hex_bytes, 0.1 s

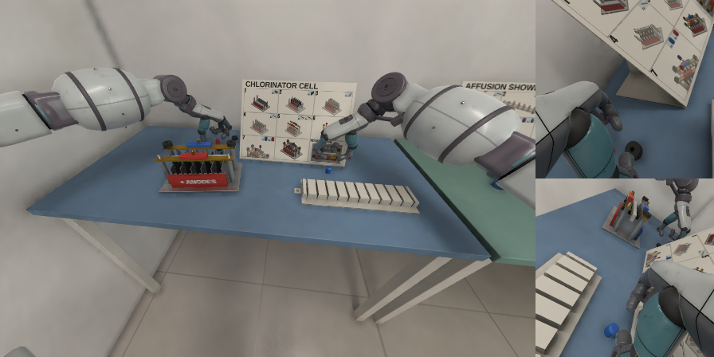R 228 365 531, 1 100 0, -98 0 17, 19, tips 25 31 133, 25 86 135, 9 54 93. L -217 376 688, 0 100 0, -73 0 -68, 23, tips 25 -28 133, 25 -89 135, 9 -54 93. Camera 421, 0 65 76, 100 0 0

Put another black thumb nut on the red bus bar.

8017FF800800800800D708008008008008008008008008007F880184C800800800CF4800800800800800800800800800
